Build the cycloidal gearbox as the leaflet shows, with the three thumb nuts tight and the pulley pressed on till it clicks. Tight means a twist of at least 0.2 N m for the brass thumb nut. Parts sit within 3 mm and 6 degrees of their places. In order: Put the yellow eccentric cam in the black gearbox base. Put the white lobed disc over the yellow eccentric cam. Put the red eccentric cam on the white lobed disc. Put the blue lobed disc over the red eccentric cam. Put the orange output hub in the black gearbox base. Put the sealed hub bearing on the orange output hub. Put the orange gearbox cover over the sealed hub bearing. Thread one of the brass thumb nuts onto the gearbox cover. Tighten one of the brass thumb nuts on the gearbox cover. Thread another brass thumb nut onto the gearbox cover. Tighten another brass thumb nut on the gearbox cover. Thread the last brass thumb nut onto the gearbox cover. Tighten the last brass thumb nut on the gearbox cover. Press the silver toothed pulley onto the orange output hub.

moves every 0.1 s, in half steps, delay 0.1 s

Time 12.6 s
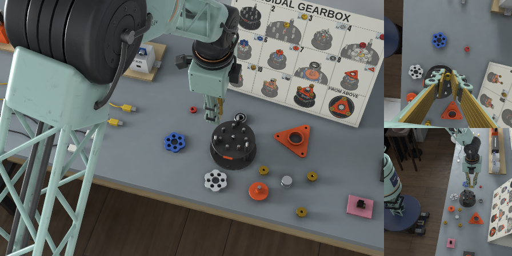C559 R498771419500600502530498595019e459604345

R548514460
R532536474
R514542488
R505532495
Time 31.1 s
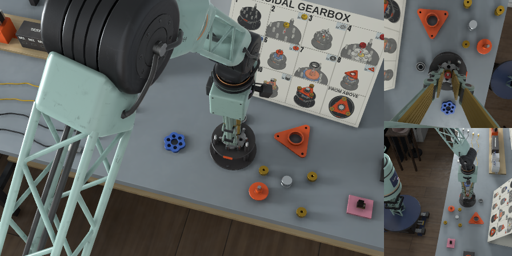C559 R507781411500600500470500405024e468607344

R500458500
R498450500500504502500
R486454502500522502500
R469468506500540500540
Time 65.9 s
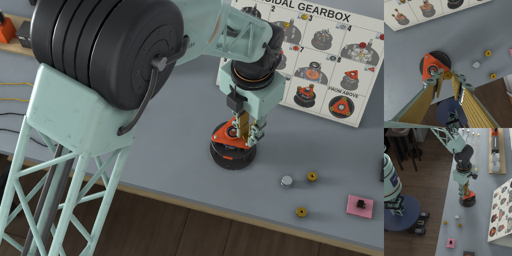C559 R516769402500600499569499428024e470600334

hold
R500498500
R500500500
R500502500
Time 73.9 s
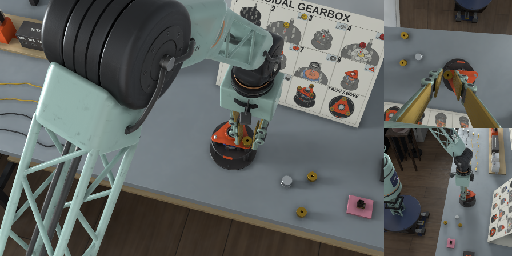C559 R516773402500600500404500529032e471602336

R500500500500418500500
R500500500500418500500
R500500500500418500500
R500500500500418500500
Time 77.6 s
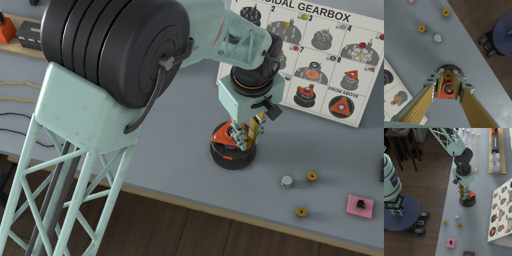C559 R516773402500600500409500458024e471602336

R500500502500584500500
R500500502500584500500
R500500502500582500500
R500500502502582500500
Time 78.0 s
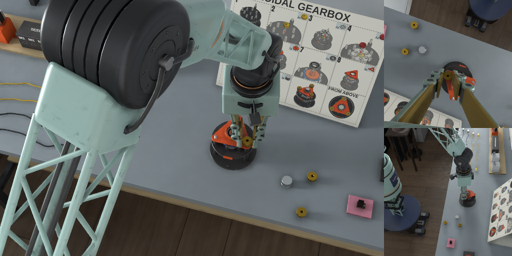C559 R516773402500600499402500518024e471602336

R500500502502582500500
R502500502502582500500
R502500502500582500500
R502500502500584500500
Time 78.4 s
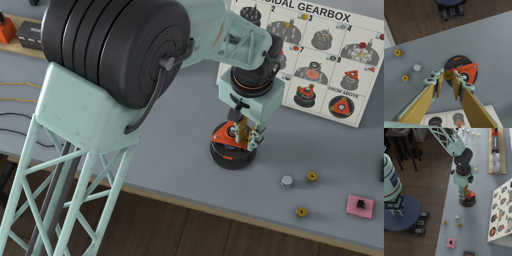C559 R516773402500600500430500571024e471602336

R502500502502584500500
R502500500502582498500
R502500500500582498500
R502500500500582500500
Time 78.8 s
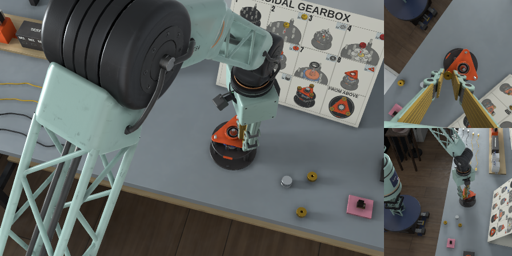C559 R516773402500600500483500599024e471602336

R502500500502582500500
R502500500500582500500
R502500500500584498500
R502500500500584500500
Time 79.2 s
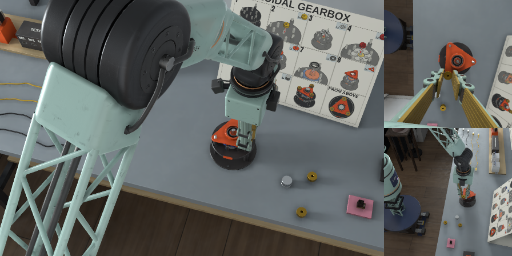C559 R516773402500600500543500590024e471602336

R502500500500582500500
R502500500500582500500
R500500498500582498500
R500500498500582500500
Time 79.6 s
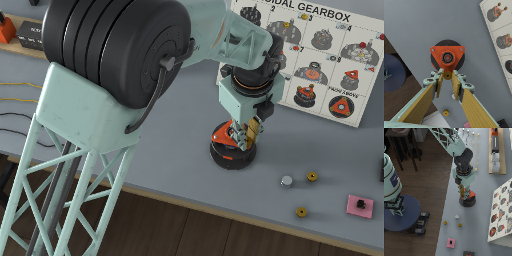C559 R516773402500600500587500549024e471602336

R500500498500582500500
R500500498500584500500
R500500498500574500500
R500500498500554500500
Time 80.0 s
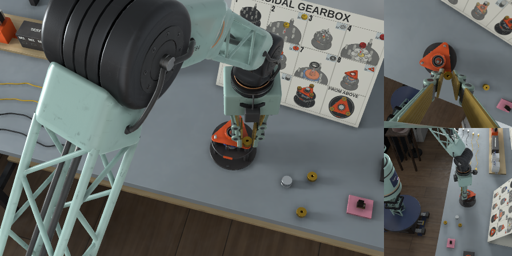C559 R516773402500600500599500490024e471602336

R500500498500532500510
R500500498500514500508
hold
hold
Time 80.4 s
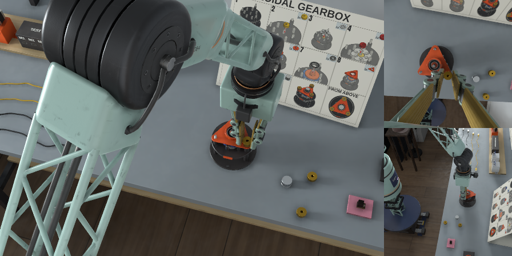C559 R516773402500600500593500463024e471602335

hold
hold
R500500500500482500500
R500500502500450500500
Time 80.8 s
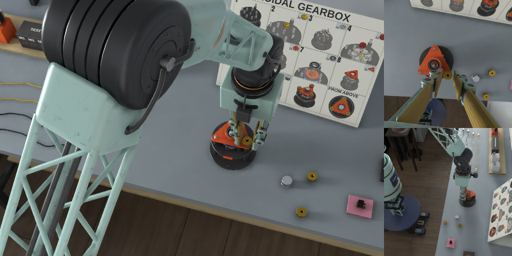C559 R516773402500600500593500463032e472602335

R500500502500426500500
R500500500500418500500
R500500498500416500500
R500500500500416500500
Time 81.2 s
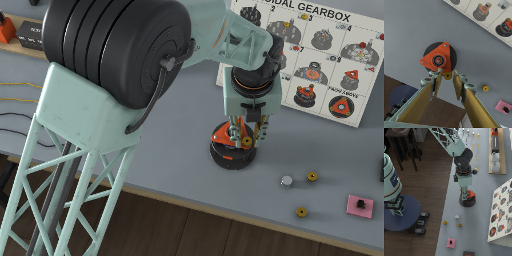C559 R516773402500600500600500509032e472602336

R500500500500418500500
R500500500500418500500
R500500500500418500500
R500500500500418500500
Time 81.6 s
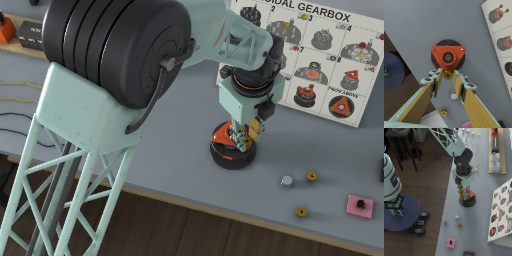C559 R516773402500600500576500565032e472602336

R500500500500418500500
R500500500500418500500
R500500500500418500500
R500500500500418500500
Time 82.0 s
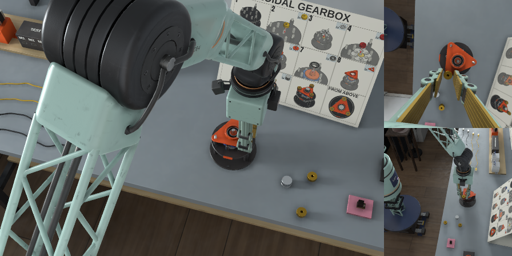C559 R516773402500600500525500597032e472602336

R500500500500418500500
R500500500500418500500
R500500500500418500500
R500500500500418500500
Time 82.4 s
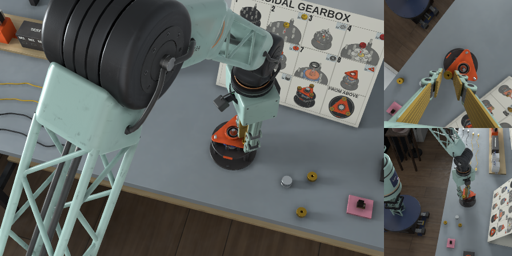C559 R516773402500600500465500594032e472602336

R500500500500418500500
R500500500500416500500
R500500500500418500500
R500500500500418500500
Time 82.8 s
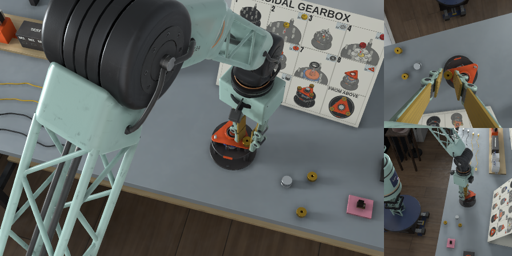C559 R516773402500600500418500557032e472602336

R500500500500418500500
R500500500500418500500
R500500500500418500500
R500500500500418500500
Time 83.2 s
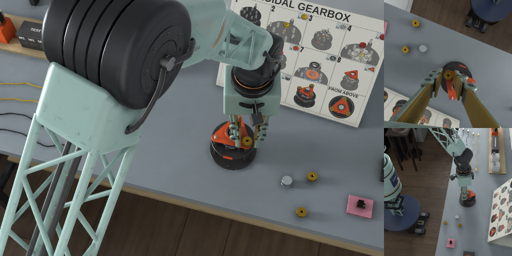C559 R516773402500600500400500499032e471602336

R500500500500418500500
R500500500500416500500
R500500500500418500500
R500500500500418500500
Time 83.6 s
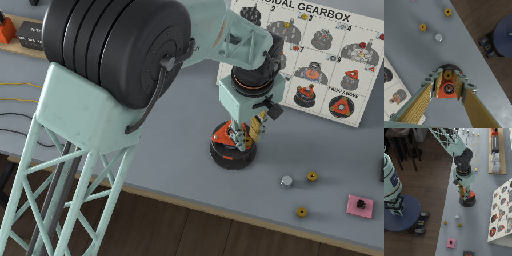C559 R516773402500600500419500442032e471602336

R500500500500418500500
R500500500500418500500
R500500500500418500500
R500500500500418500500
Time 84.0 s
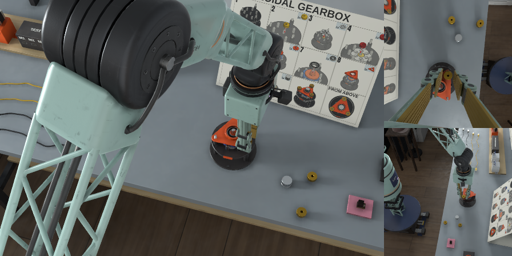C559 R516773402500600500467500406032e471602336

R500500500500418500500
R500500500500418500500
R500500500500416500500
R500500500500420500500
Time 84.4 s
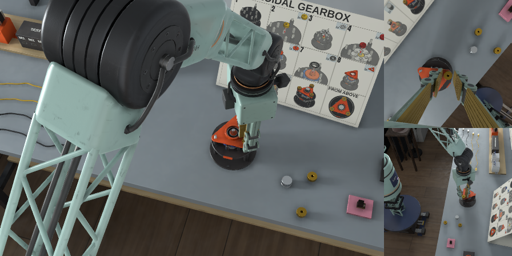C559 R516773402500600500527500404032e471602336

R500500500500436500500
R500500500500456500480
R500500500500476500500
hold
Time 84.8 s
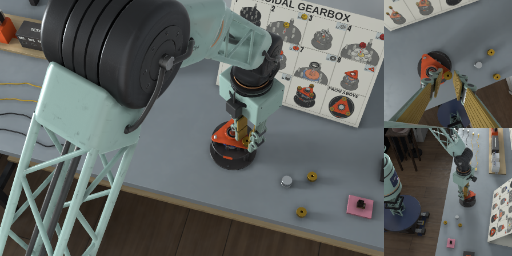C559 R516773402500600500568500427032e471602336

hold
hold
hold
R500500500502534500500
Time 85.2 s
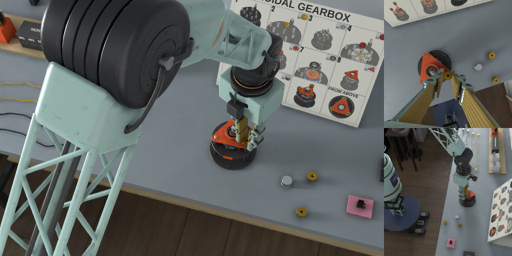C559 R516773402500600500571500429024e471602336

R500500500502568500500
R500500500500582500500
R500500500500582502500
R500500500500582502500
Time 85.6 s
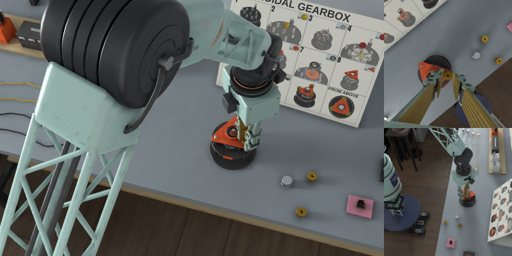C559 R516773402500600500531500405024e471602336

R500500500500582500500
R498500500500584498500
R498500500500584500500
R500500500502582500500
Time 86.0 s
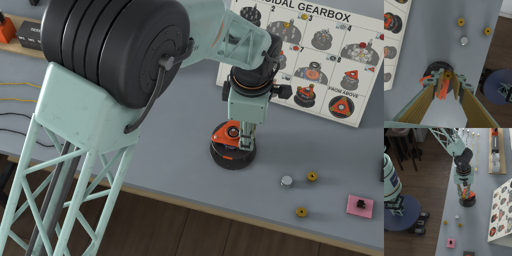C559 R516773402501600500470500404024e471602336

R500502500502582502500
R500502500500582500500
R500502500500582500500
R500502500500582500500
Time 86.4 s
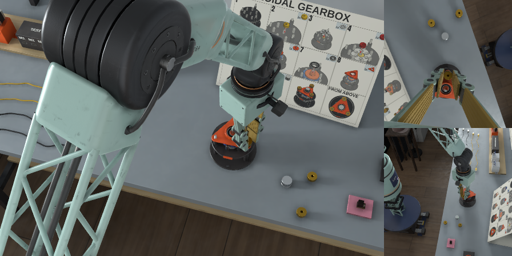C559 R516773402500600500421500438024e471602336

R500502500500582500500
R500502502500582500500
R500502502500584500500
R500502500500584500500
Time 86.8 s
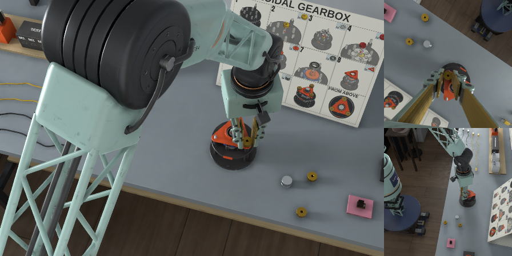C559 R516773402500600500400500495024e471602336

R500502500500582500500
R500502500500582500500
R500502500500582500500
R500502500500582500500
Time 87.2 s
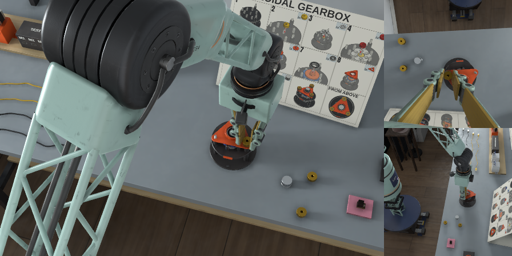C559 R516773402500600500415500553024e471602336

R500502500500582500500
R500502500500584500500
R500502500500584500500
R500502500500582500500
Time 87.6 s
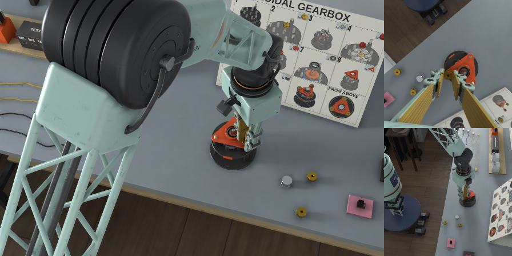C559 R516773402500600500462500592024e471602336

R500502500500582500500
R500502500500582500500
R500502500500582500500
R500502500500582500500
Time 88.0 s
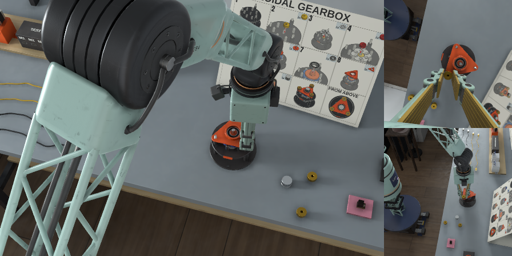C559 R516773402500600500521500598024e471602336

R500502500500582500500
R500502500500582500500
R500502500500584500500
R500502500500584500500
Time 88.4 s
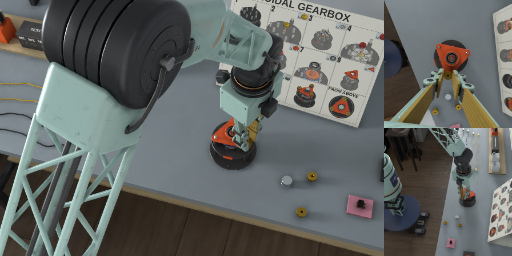C559 R516773402500600500574500568024e471602336

R500502498500582500500
R500502498500582500500
R500502498500582500500
R500502500500582500500
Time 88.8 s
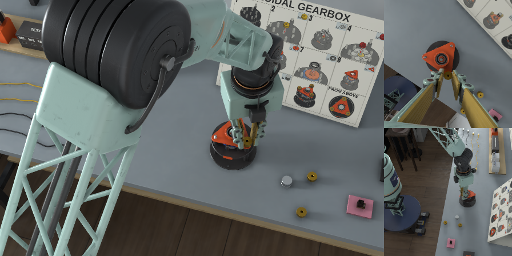C559 R516773402500600500599500513024e471602336

R500502500500572500500
R500502498500556500500
R500502498500534500510
R500502498500514500507
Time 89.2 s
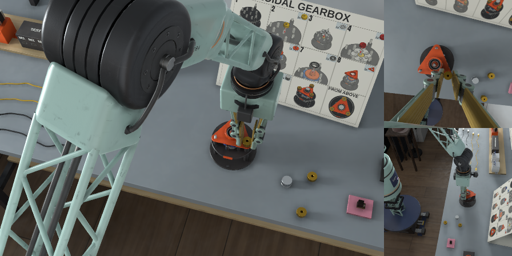C559 R516773402500600500594500466024e471602336

hold
hold
R500500502500482500500
R500500502500450500500
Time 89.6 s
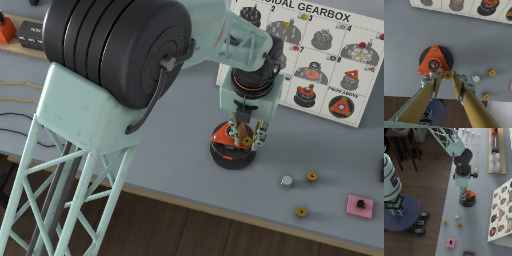C559 R516774402500600500593500464031e472602336

R500500500500424500500
R500500500500416500500
R500500500500416500500
R500500500500418500500
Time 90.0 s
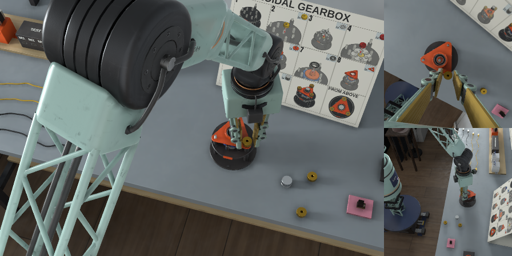C559 R516774402500600500599500517031e472602336

R500500500500418500500
R500500500500418500500
R500500500500418500500
R500500500500418500500
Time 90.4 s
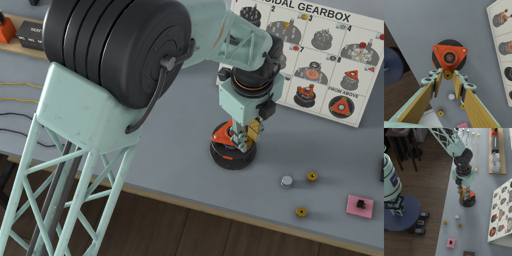C559 R516774402500600500571500570031e472602336

R500500500500418500500
R500500500500418500500
R500500500500418500500
R500500500500418500500
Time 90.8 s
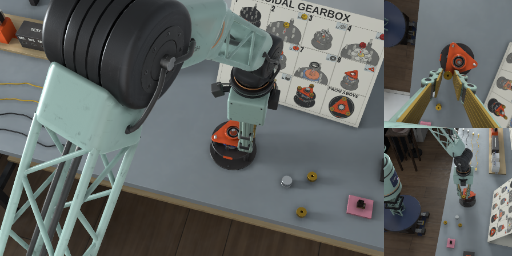C559 R516774402500600500518500598031e472602336

R500500500500418500500
R500500500500416500500
R500500500500416500500
R500500500500418500500
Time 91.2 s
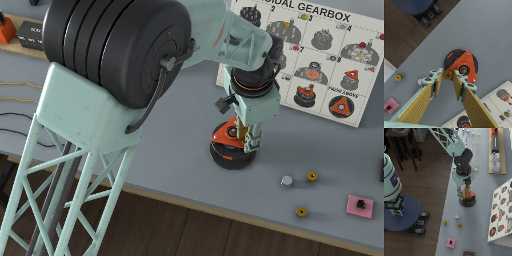C559 R516774402500600500458500591031e472602336

R500500500500418500500
R500500500500418500500
R500500500500418500500
R500500500500418500500
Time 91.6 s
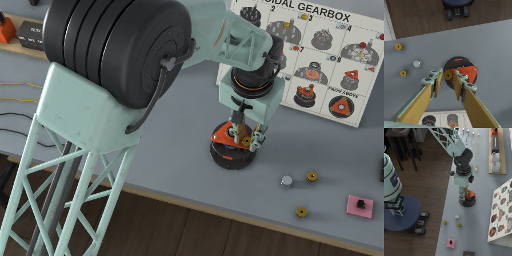C559 R516774402500600500413500550031e472602336

R500500500500418500500
R500500500500418500500
R500500500500418500500
R500500500500418500500
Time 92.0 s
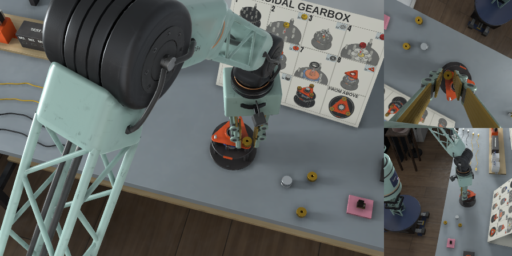C559 R516774402500600500400500491031e472602336

R500500500500418500500
R500500500500418500500
R500500500500418500500
R500500500500418500500
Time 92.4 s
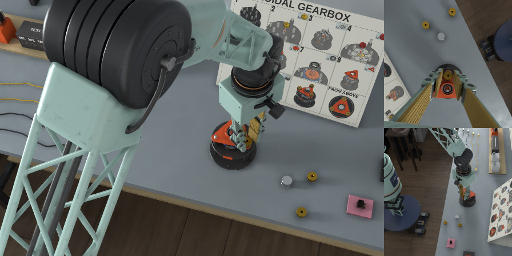C559 R516774402500600500423500436031e472602336

R500500500500418500500
R500500500500418500500
R500500500500416500500
R500500500500418500500
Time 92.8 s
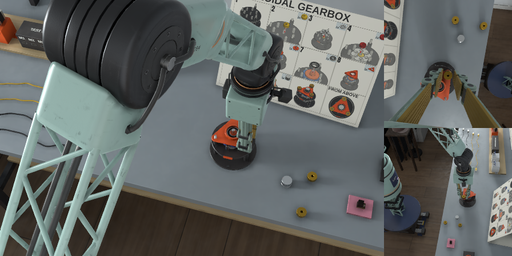C559 R516774402500600500474500403031e472602336

R500500500502418500500
R500500500502418500500
R500500498500418500500
R500500500500420500500
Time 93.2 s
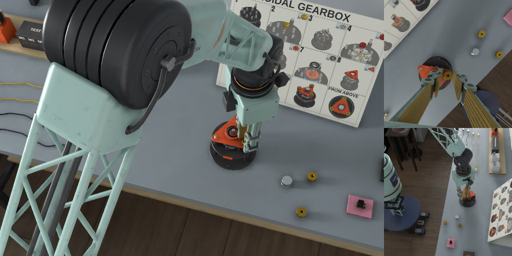C559 R516774402500600500534500406031e472602336

R500500500500436500500
R500500500500456500481
R500500500500476500500
hold
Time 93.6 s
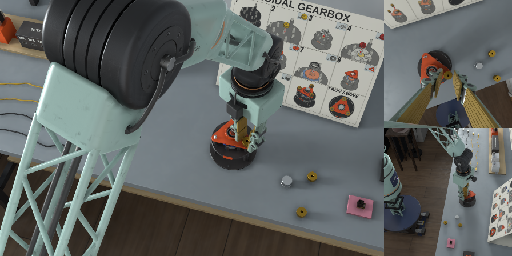C559 R516774402500600500570500429031e472602336

hold
hold
hold
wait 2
R500500500500534500500
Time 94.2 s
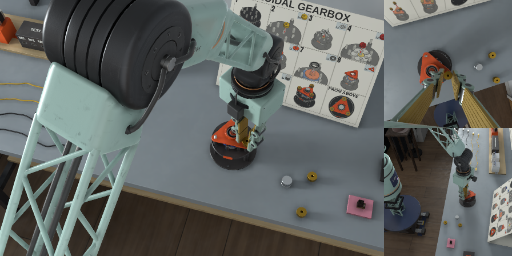C559 R516774402500600500571500429024e472602336

R500500500500568500500
R500500500500582500500
R500500500500582500500
R500500500500582500500
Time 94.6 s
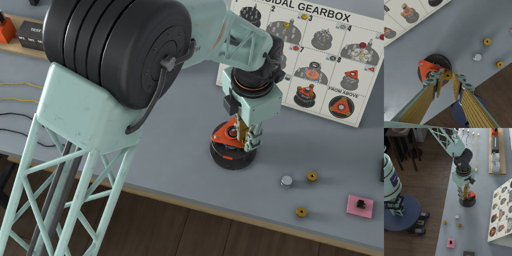C559 R516774402500600500538500408024e472602336

R500500500500582500500
R500500500500582500500
R500500500500584500500
R500500500500584500500
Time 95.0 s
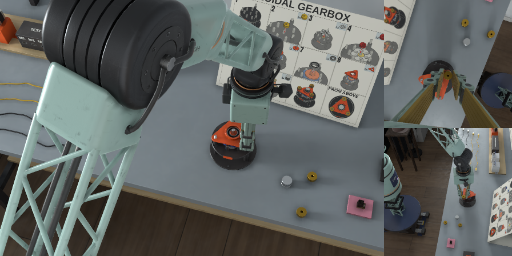C559 R516774402500600500479500402024e472602336

R500500500500582500500
R500500500500582500500
R500500500500582500500
R500500500500582500500
